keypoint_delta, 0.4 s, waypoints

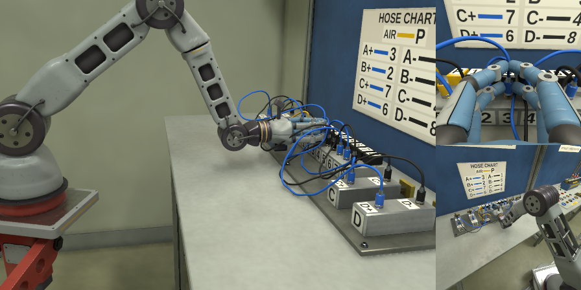R 288 301 1057, 99 -2 16, 16 -5 -99, 0, tips 19 -6 147, 18 7 147, -18 11 146, -18 -12 146. Base. Camera 402, 0 32 95, 100 0 0

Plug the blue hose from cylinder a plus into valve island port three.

R499514500500502500500502500t500526484i500465476m500468480r500533480 B500500500
